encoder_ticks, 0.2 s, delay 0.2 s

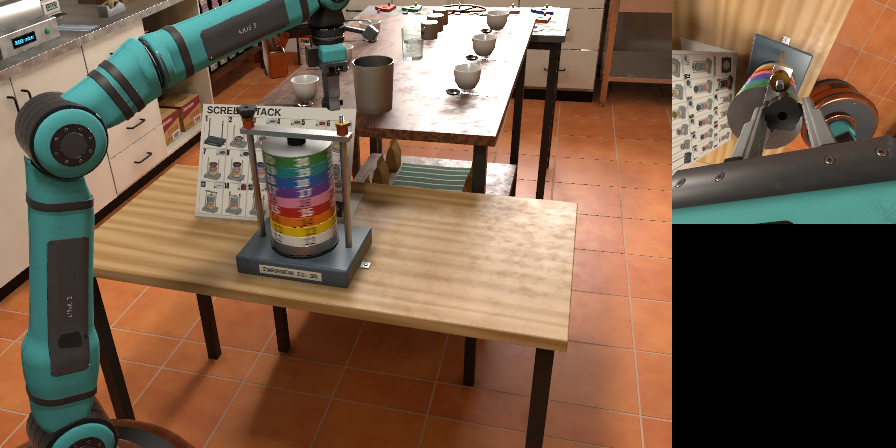R joints 6 8 72 0 101 -157, 716 -70 402, 0 1 -100, -49 -87 0, 41. Base. Camera -164 -1085 876, 57 66 -49, 74 -67 -6
2119,2137,2862,2052,3192,262,41,0,0,2048

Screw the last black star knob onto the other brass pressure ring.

2126,2150,2866,2052,3175,255,31,0,0,2048
